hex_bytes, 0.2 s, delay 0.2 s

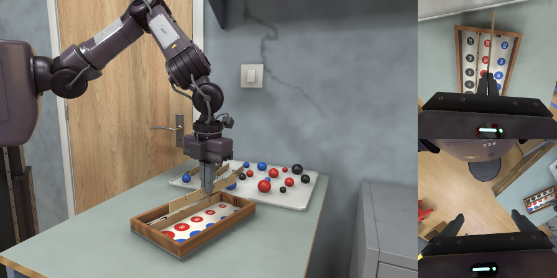R -493 -134 545, 0 100 0, 90 0 44, 110. L -2 251 639, -1 100 0, 77 0 -64, 2. Base. Camera 336, 0 21 98, 100 -1 0

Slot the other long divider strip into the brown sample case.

8048057FF8008008000007A58338607F27E9822FF8800800800
